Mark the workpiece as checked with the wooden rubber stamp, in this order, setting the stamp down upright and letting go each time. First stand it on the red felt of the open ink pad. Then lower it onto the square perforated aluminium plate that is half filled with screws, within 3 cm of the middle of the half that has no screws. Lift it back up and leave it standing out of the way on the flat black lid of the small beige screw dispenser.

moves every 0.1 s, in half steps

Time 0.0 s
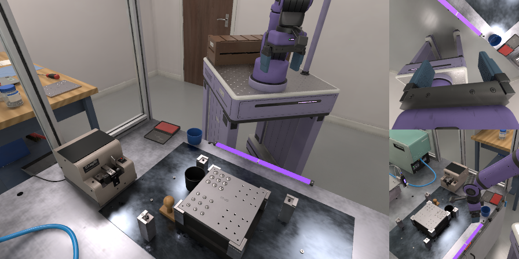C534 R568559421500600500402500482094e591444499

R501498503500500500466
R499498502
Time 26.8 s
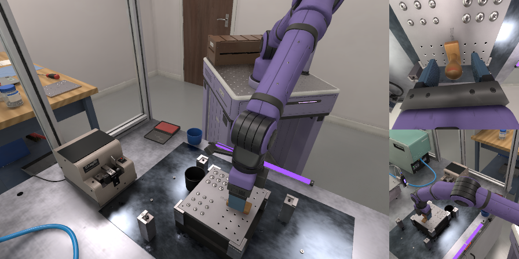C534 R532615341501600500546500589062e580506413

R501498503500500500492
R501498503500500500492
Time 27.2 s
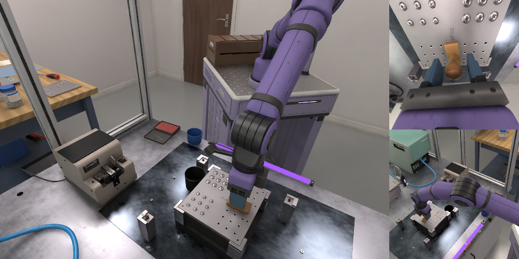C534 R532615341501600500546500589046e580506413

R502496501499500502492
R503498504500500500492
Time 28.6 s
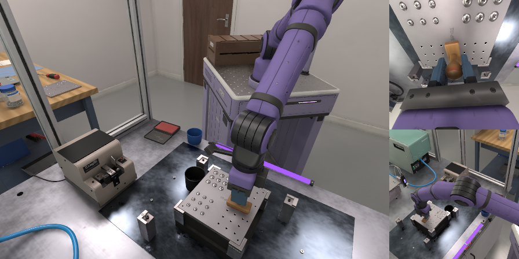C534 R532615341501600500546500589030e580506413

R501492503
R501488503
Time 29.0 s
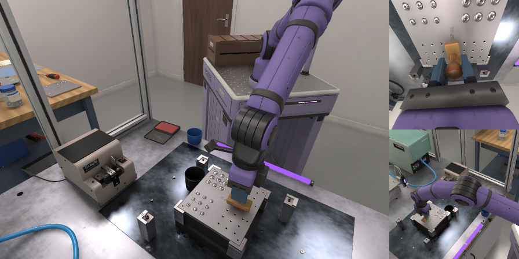C534 R532612341501600500546500589030e580505414

R494460506
R489454508
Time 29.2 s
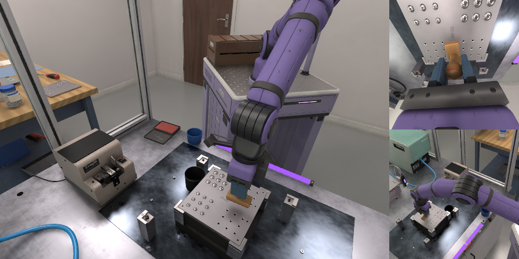C534 R531608342501600500547500588030e580503415

R478446511
R466444516500502500500
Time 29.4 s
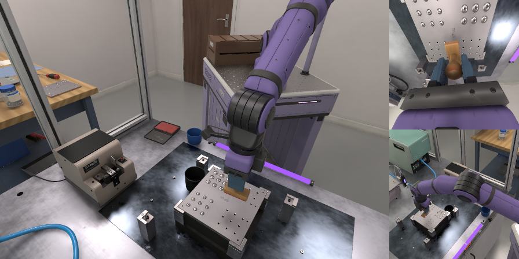C534 R528602343501600500547500588030e579500417

R448448524
R432452529500502500500
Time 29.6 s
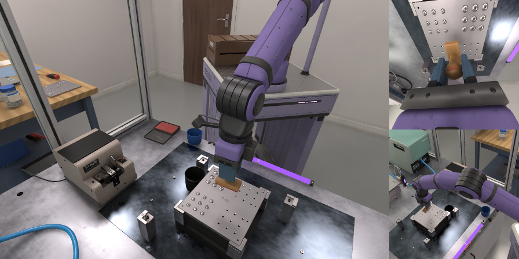C534 R521597346501600500548500588030e577497419

R424462536
R419468540499502502500
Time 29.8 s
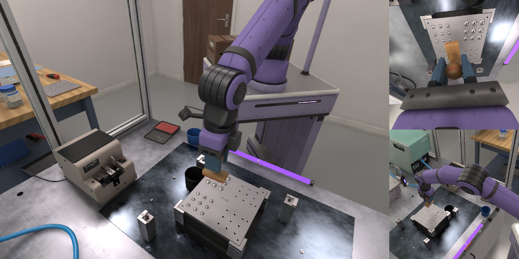C534 R513594350501600500548500588030e573496421

R418472542
R421476541502502501500
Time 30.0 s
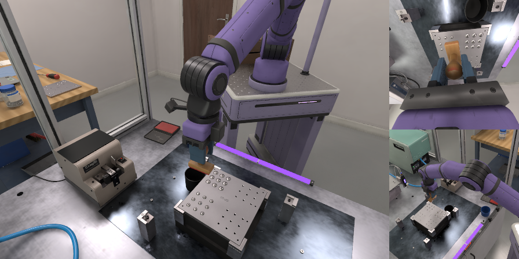C534 R506592353500600499548500587030e568494423

R417478539
R416482536500502500500
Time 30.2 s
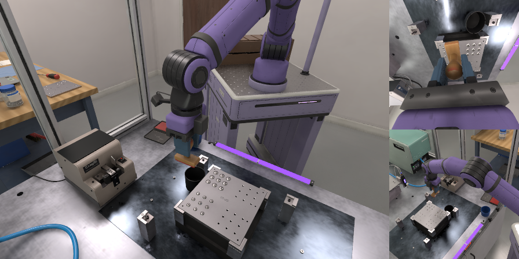C534 R495589358500600500549500587030e563495424

R416484536
R414484540500504500500
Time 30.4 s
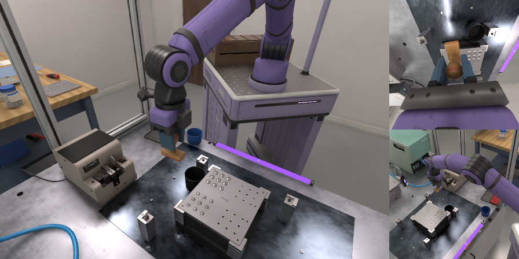C534 R486588361501600500550500587030e557496426

R417484539
R414488540499502502500
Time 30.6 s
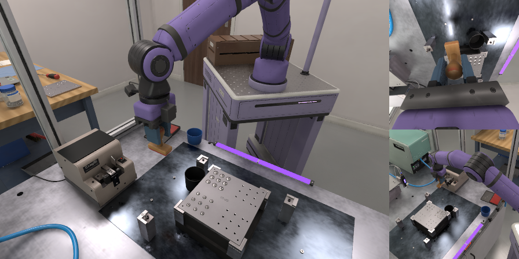C534 R478587364501600500551500586030e552497427

R417492539499502502500
R420494538
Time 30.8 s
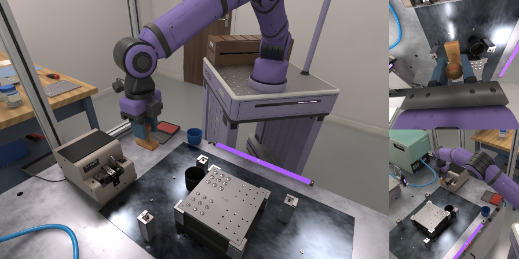C534 R467586370500600500552500586030e546499429

R417494539500502500500
R416494541500502500500
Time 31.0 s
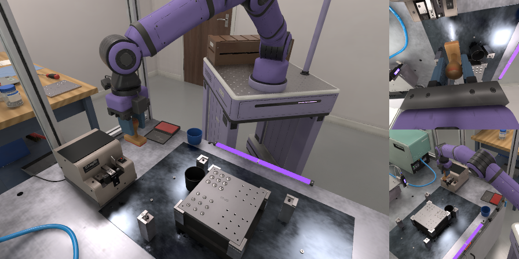C534 R460586373500600500552500585030e540502430

R413494542
R416496541499502502500
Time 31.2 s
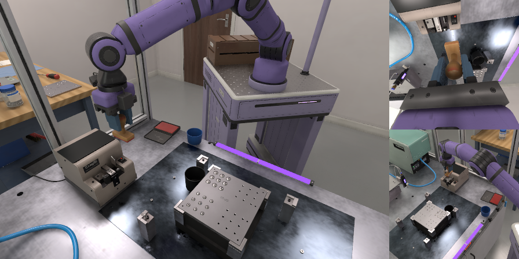C534 R448585378500600500553500585030e534506433

R416498541
R421500537500502500500
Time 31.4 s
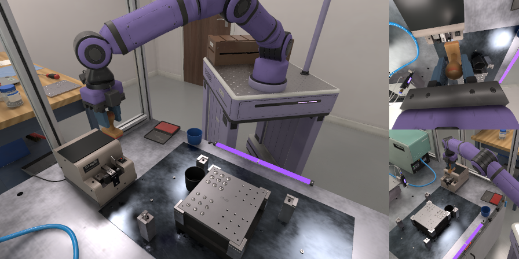C534 R439586382500600500553500585030e527510435

R426502535500502500500
R434508533
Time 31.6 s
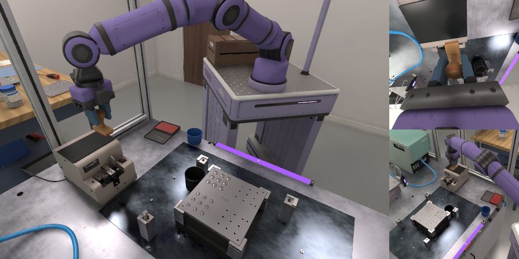C534 R433586385500600500554499584030e521516437

R443512530500502500500
R452516526
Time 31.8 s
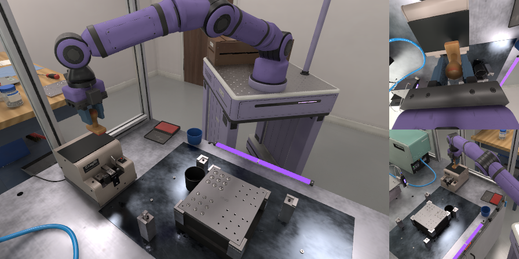C534 R425588389501600501555499584030e515521440

R463518518497502501500
R473522515
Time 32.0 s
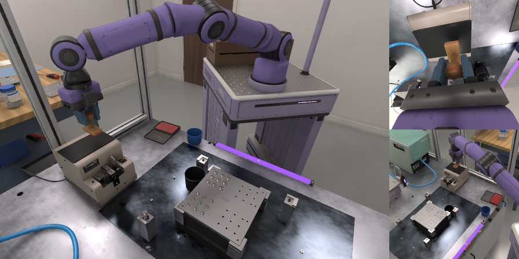C534 R421591390500600500555500584030e511526442

R485524510
R494522506
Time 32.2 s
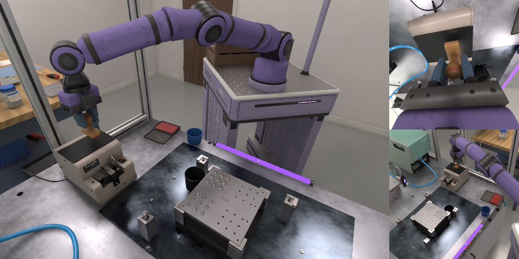C534 R419594391500600499555500583030e509529443

R499514502
R501506503
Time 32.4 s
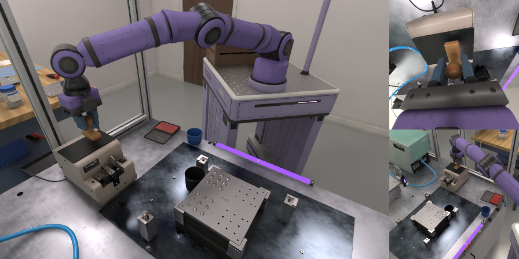C534 R419595391500600499555500583030e509530443

R501500503
hold
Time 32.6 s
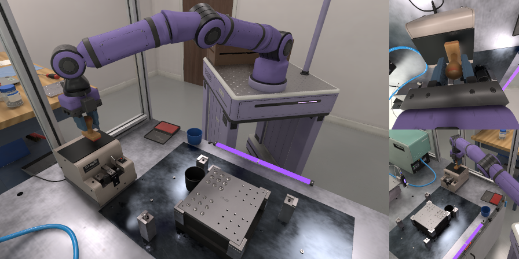C534 R419596391500600499555500583030e509530443

hold
hold
R504500502
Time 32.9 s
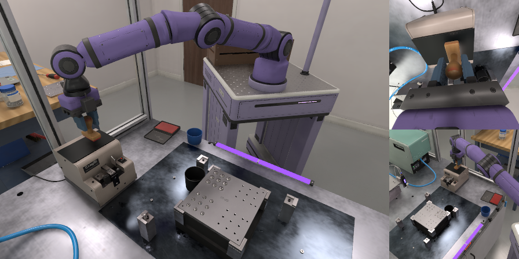C534 R419596391500600499555500583030e509531443

R504504502
R502508501
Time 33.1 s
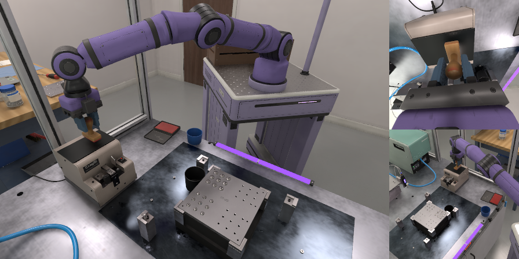C534 R419596391500600499555500583030e509531442

R501512503
R501512503
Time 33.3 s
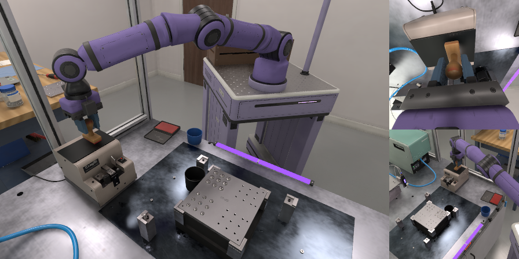C534 R419598391500600499555500583030e509532442

R502510501
R502506501
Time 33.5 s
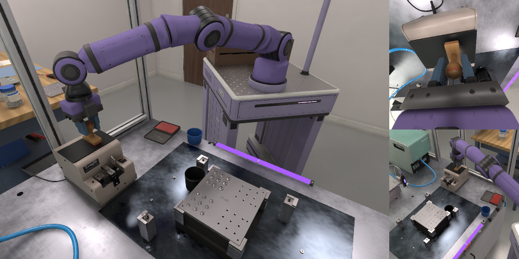C534 R419600391500600500555500583030e508533442

R501504503
R501504503
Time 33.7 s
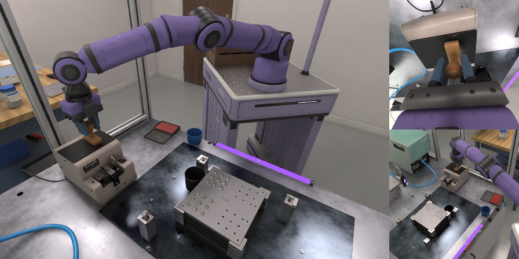C534 R419600391500600500555500584030e508533442

R501506503
hold
hold
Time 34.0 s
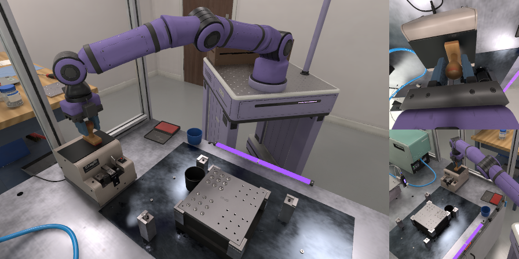C534 R419600391500600500555500584030e508533442

R503506504500500500540
R503506504500500500540
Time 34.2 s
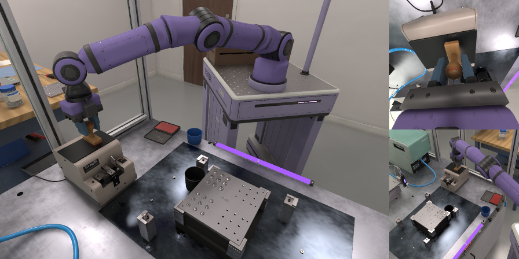C534 R419600391500600500555500584030e508533442

R501506503500500500540
R502496501499500502539
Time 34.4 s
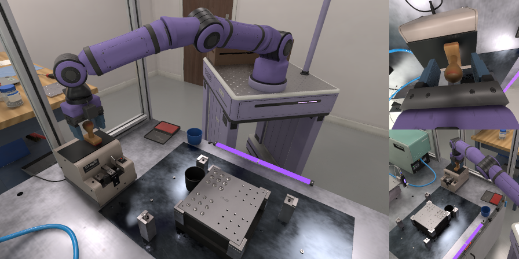C534 R419601391501600500555500583074e508534442

hold
hold
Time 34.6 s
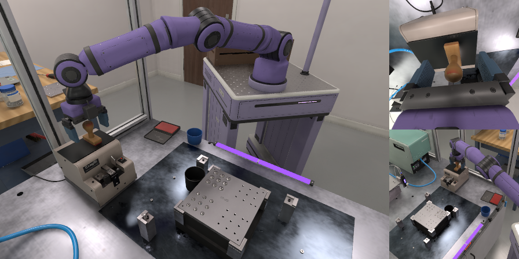C534 R419601391500600500555500583094e509533442

R501492503
R501484503
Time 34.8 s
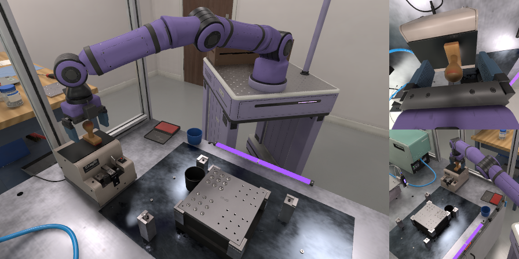C534 R419601391500600500555500583094e508533442

R503470504
R503454504
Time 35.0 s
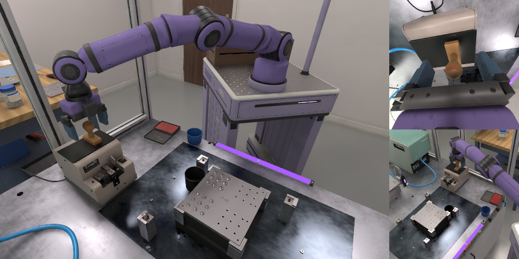C534 R419598391500600500555500583094e509532442

R503440504
R504430505
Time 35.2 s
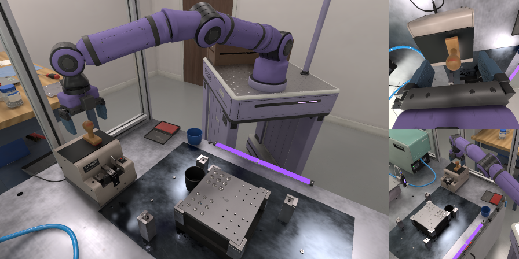C534 R419592391500600500555500583094e509529443

R511424506
R519424506
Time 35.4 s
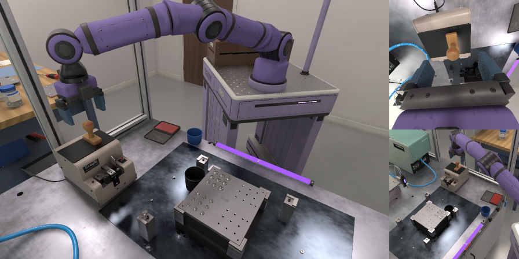C534 R420584391500600500555500583094e510525444

R532428513
R546438520
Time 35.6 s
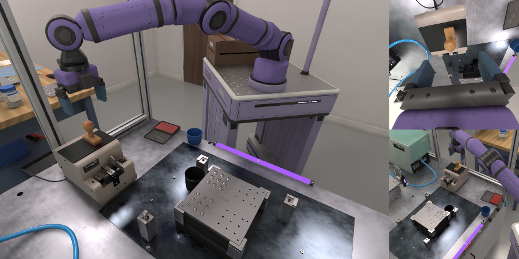C534 R423577392500600500555500584094e514517444

R554450527
R562460529
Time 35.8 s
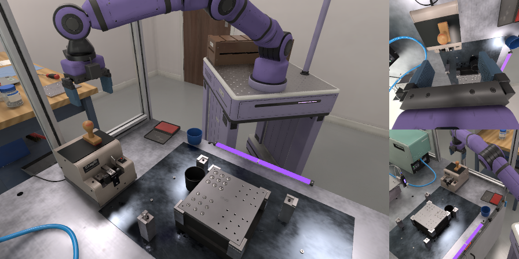C534 R429571394500600499555501583094e520507444

R560472528
R553482524
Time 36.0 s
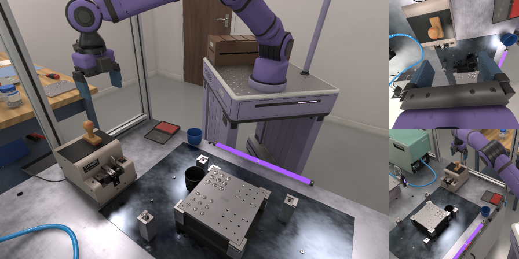C534 R435569397500600499555501583094e526498445

R541490518
R527492513
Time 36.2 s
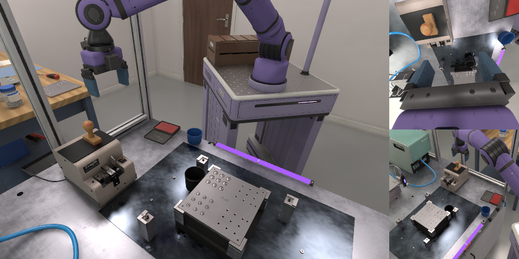C534 R440568399500600499555500583094e530493445

R517494507
R507496504
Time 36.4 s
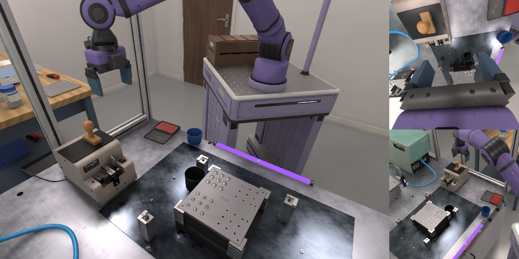C534 R441567400500600500555500583094e532491445

hold
hold
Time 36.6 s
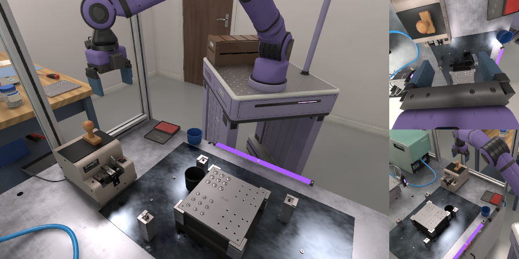C534 R442567400500600500555500583094e532491445

hold
hold
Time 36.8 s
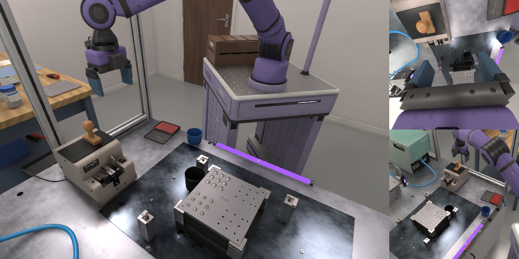C534 R442567400500600500555500583094e532491445

hold
hold
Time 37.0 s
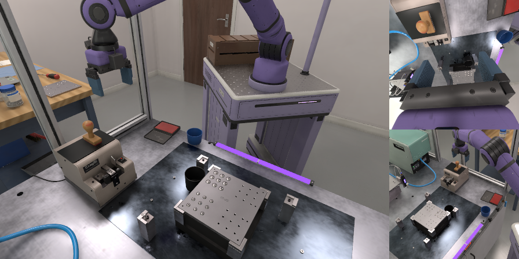C534 R442567400500600500555500583094e532491445

hold
hold
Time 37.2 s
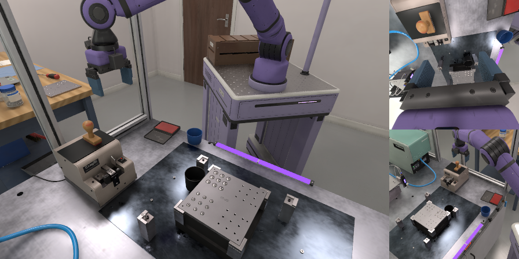C534 R442568400500600500555500583094e532491445

done
